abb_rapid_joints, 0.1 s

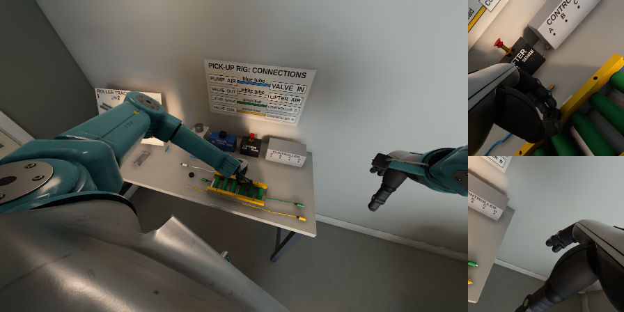R joints 70 31 -57 122 44 -108 68, 458 -114 347, 0 0 -100, 100 0 0, 96, tips 15 -12 123, 21 106 124, 4 106 125. L joints 79 47 -121 104 21 -56 107, 466 264 70, 0 0 -100, -98 -21 0, 19, tips 16 -29 124, 24 -63 125, 6 -64 125. Torso joints 410. Base. Head 35 47. Camera 102 46 666, 56 39 -73, 57 -82 0
T_ROB_R: MoveAbsJ [70.1,30.7,-57.1,121.6,43.7,-107.7,67.9], vmax, fine, tool0;
T_ROB_R: g_MoveTo 96.0;
T_ROB_R: Set_thumb [15.0,-12.0,123.1];
T_ROB_R: Set_index [21.2,105.6,124.3];
T_ROB_R: Set_middle [4.0,106.3,125.3];
T_ROB_L: MoveAbsJ [79.0,47.4,-120.9,104.0,21.0,-55.9,106.6], vmax, fine, tool0;
T_ROB_L: g_MoveTo 19.5;
T_ROB_L: Set_thumb [15.8,-28.7,124.1];
T_ROB_L: Set_index [23.7,-62.6,125.2];
T_ROB_L: Set_middle [6.5,-63.8,125.1];
Set_torso [409.9];
Set_base [0.0,0.0,0.0];
Set_head [35.1,47.1];

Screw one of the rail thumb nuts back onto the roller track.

T_ROB_R: MoveAbsJ [70.2,30.7,-57.1,121.5,43.7,-107.7,67.8], vmax, fine, tool0;
T_ROB_L: MoveAbsJ [83.2,51.5,-126.5,101.0,18.2,-32.3,87.0], vmax, fine, tool0;
T_ROB_L: g_MoveTo 4.7;
T_ROB_L: Set_thumb [16.7,-46.6,118.3];
T_ROB_L: Set_index [22.6,-55.5,123.1];
T_ROB_L: Set_middle [6.0,-55.0,121.4];
Set_base [0.0,0.1,0.0];
